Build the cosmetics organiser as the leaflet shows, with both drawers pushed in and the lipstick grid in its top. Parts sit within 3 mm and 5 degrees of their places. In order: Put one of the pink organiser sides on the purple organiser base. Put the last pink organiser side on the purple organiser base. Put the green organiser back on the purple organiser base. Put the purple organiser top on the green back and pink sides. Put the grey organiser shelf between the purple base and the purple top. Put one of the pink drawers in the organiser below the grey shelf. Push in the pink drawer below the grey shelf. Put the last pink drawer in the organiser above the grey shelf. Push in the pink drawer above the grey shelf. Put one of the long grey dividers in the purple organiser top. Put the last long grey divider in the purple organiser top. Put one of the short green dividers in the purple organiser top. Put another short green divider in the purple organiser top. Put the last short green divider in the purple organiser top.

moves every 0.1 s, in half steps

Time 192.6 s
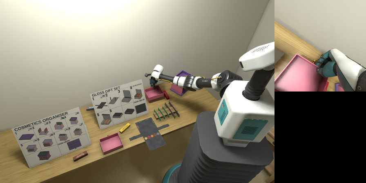C544 R535782559510596472468530590000t515538625i525551623m504552624r490540567l478539559e594715493

Rt501526489i496490495m501493495
R503494497
hold
R508494491500494500500
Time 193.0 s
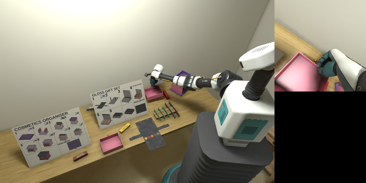C544 R535782559510595471468531590000t514540625i521553624m504552622r490540567l478539559e594714493

R516492477500482497500
R527488460498468493500
R538486446496454492500
R545484438495446493500
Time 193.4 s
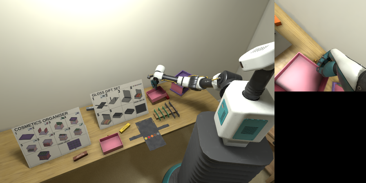C544 R539781553520594474451533581000t514540625i521553624m504552622r490540567l478539559e606717495

R546486434493442492500
R543486434492440491500
R541488436492438491500
R540488437492438491500
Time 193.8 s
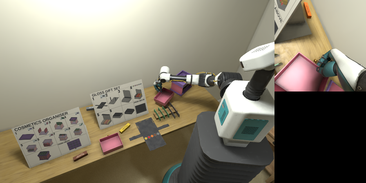C544 R549779540535592482425539553000t514540625i521553624m504552622r490540567l478539559e623713500

R541488440493438492500
R540488445493440492500
R540488447492438491500
R538490453492440491500
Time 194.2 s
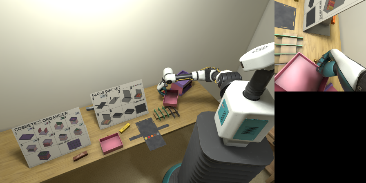C544 R558777529545589496412545515000t514540625i521553624m504552622r490540567l478539559e632705505

R535492459493440492500
R534494464496440492500
R535496466496440492500
R535498469495440491500
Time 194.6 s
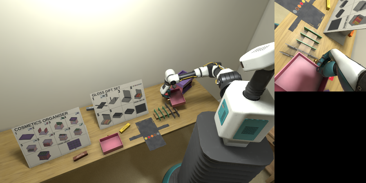C544 R564776523548587512415550481000t514540625i521553624m504552622r490540567l478539559e636697509

R534498474495440491500
R534500474498440490500
R537502470498440490500
R536502465495440491500
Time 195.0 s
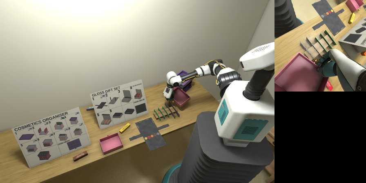C544 R572777517543584532438554442000t514540625i521553624m504552622r490540567l478539559e638693510

R536498462495442491500
R536496455493440489500
R535494451492440491500
R531492448491444492500
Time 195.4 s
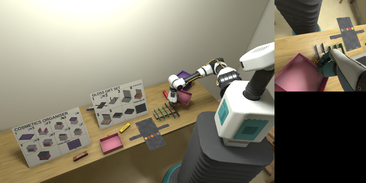C544 R579777509532584545472553420000t514540625i521553624m504552622r490540567l478539559e640691511

R529492451489446494500
R521494461489454494500
R514494473491466495500
R507496482495482496500
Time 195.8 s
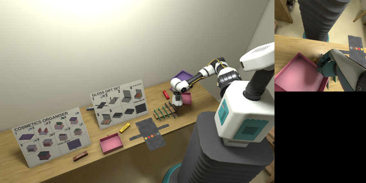C544 R583777502520586547499548412000t514540625i521553624m504552622r490540567l478539559e642690511

R503496493498492499500
hold
R498496499501500498500
hold
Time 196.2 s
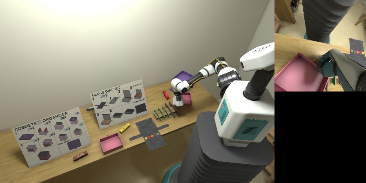C544 R584777500518586547505547412000t514540625i521553624m504552622r490540567l478539559e642691510

hold
hold
B497498498
B491493495
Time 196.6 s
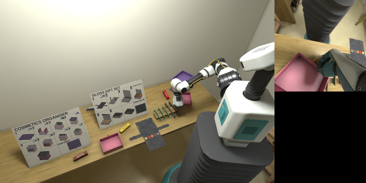C544 R584777500518586547505547412000t514540625i521553624m504552622r490540567l478539559e643692510

B483489492
B477485489
B472481486
B469478484
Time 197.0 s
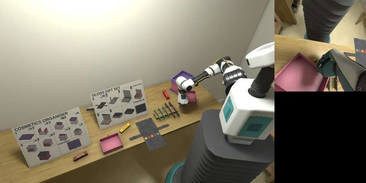C544 R598777507520586546502547412000t514540625i521553624m504552622r490540567l478539559e656691515

B466477483
B466477482
B466477482
B469479484
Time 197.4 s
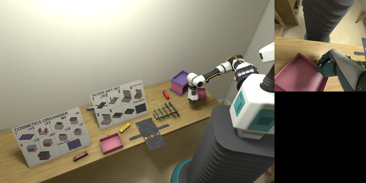C544 R620777516522586545497547412000t514540625i521553624m504552622r490540567l478539559e678692520

B472482486
B476484488
B482488491
B489492494
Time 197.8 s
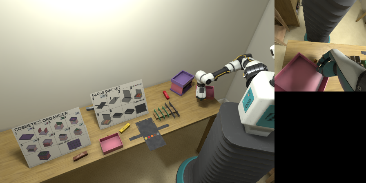C544 R635777521523586545494547412000t514540625i521553624m504552622r490540567l478539559e694692523

hold
hold
hold
hold
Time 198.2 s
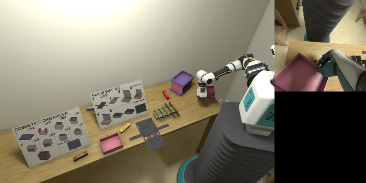C544 R636776522524586544494547412000t514540625i521553624m504552622r490540567l478539559e696692524

hold
R502498501500498500500
R499500502497490501500
R497504505495478504500
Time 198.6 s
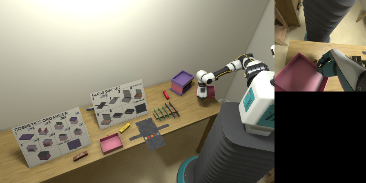C544 R637777522522587544496546411000t514540625i521553624m504552622r490540567l478539559e696692524

R498510511492464505500
R502512515490452505500
R501512517486446503500
R504512521486444503500
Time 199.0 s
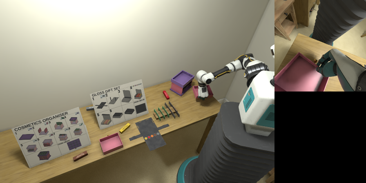C544 R637779525508590543518541411000t514540625i521553624m504552622r490540567l478539559e696693523

R504512521485446505500
R505510522483444504500
R505508522485448502500
R506506520487452502500
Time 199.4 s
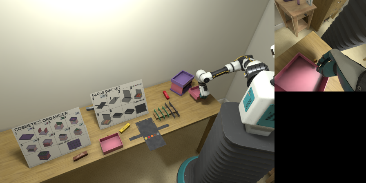C544 R637783529488595530554531422000t514540625i521553624m504552622r490540567l478539559e696694523

R504504517490464501500
R503502511493474500500
hold
hold
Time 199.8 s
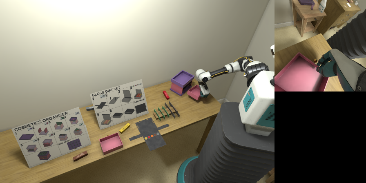C544 R638784532483596521569527433000t514540625i521553624m504552622r490540567l478539559e695696522

hold
hold
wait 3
R497498498
hold
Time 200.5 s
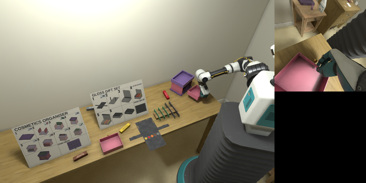C544 R638784532483596521569527433000t514540625i521553624m504552622r490540567l478539559e695696522

hold
R498496499500498500500
hold
hold
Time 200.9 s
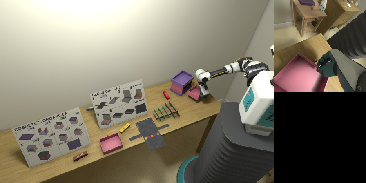C544 R638784532483596521569527433000t514540625i521553624m504552622r490540567l478539559e695697522

R492502505505500496500
R483510508510498492500
R473516509510498487500
R469516509511496486500
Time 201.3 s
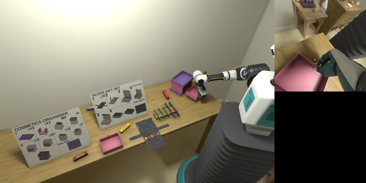C544 R634787534488596525572526435000t514540625i521553624m504552622r490540567l478539559e692711514

R472512511509498489500
R478504512
R486500510
hold
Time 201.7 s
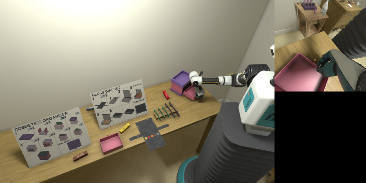C544 R631789537492596528573525436000t514540625i521553624m504552622r490540567l478539559e685722507

hold
hold
hold
R497496498503500499500
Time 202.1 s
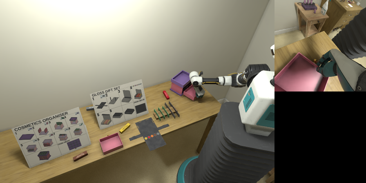C544 R631789537492596528573525436000t514540625i521553624m504552622r490540567l478539559e685722506

R496496500
R493496500503500499500
R493498503
R493500503503500499500
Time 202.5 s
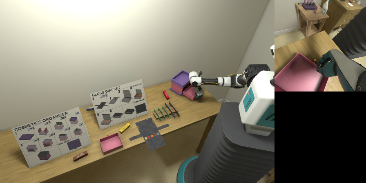C544 R630789537492595529573526437000t514540625i521553624m504552622r490540567l478539559e683723505

R495504504
R493504503
R493500503
R492496502
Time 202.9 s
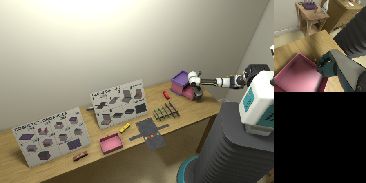C544 R629790538492595530573526437000t514540625i521553624m504552622r490540567l478539559e681725504

R491496499
R489496498
R490496501
R491496504500498500500
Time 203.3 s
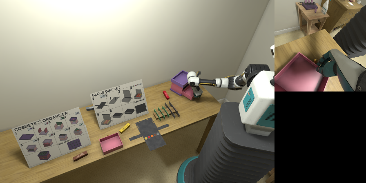C544 R627790539492595530573526437000t514540625i521553624m504552622r490540567l478539559e679726503

R494498506500496500500
R498496508500494500500
R499496509500494500500
R500496507
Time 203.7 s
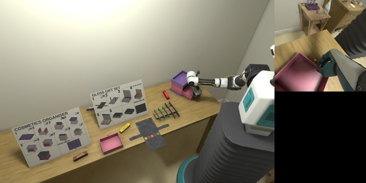C544 R626790541491595529575526440000t514540625i521553624m504552622r490540567l478539559e678726504

hold
hold
hold
R485496512
R474494526500498500500
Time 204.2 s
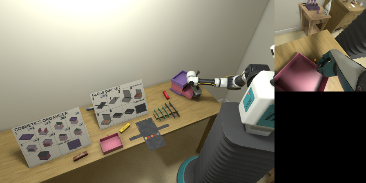C544 R626790541491595529576526440000t514540625i521553624m504552622r490540567l478539559e676726504

R469494530
R473496528503498499500
R482496515
R493496503
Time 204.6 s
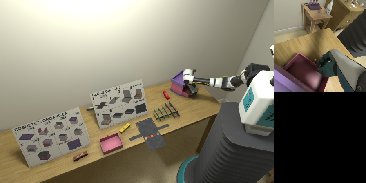C544 R620790548491595529576526441000t514540625i521553624m504552622r490540567l478539559e668727503

hold
hold
R501496498500500500500
Rt499503498i500497499m501498499
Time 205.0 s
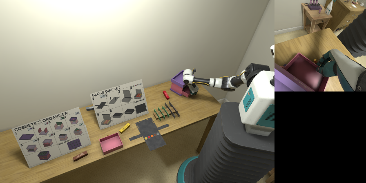C544 R620790548491595529576526441000t514540625i521553624m504552622r490540567l478539559e667727503

Rt500501500i500499500m500499500
R498498499t500499500i500501500m500501500
R501498498t500499500i500503500m499504500
R501492498t500497499i500505500m499505500
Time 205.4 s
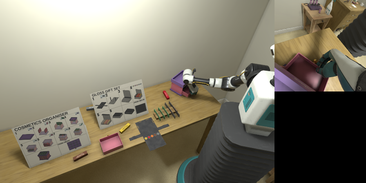C544 R620790548491595529576526441003t514537625i521555624m503555622r490540567l478539559e667727503

R502474497t500492499i501509501m500508502
R505460496501500503500t501494499i502506501m502505502
R520466494505502515500i502502501m502504502
R540482489508504526500t501500500m502502501
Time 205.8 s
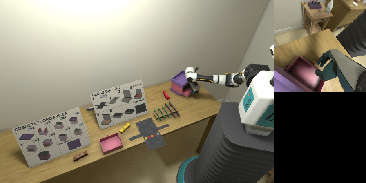C544 R623784548485594532574532441016t515531624i523562625m505561625r490540567l478539559e675723508

R545492483508504529500i501500501
R542496481507504528500
R535500482506502525500
R529504483505502522500
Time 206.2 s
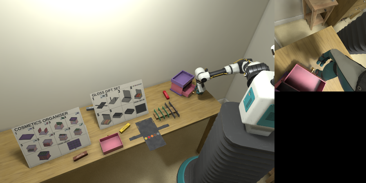C544 R631784545469587538565549442016t515531624i524562626m506562625r490540567l478539559e695699520

R523508489505502519500
R520510494504502517500
R515514495502500513500
R506518494
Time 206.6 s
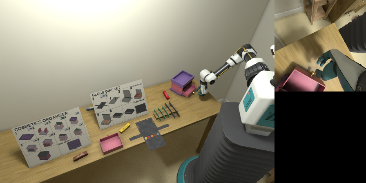C544 R634787544461582541559557443016t515531624i524562626m506562625r490540567l478539559e692677530

R500522496
R497524493
R498524496
R490522505
